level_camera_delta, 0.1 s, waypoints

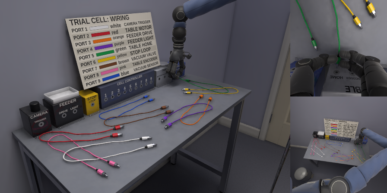R 189 463 1303, 0 100 1, -67 0 -75, 2, tips 0 -14 159, 15 10 160, -15 12 160. Camera 505, 0 41 91, 100 0 0

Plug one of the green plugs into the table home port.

R495498507501497500498t500515491i500489494m500487493
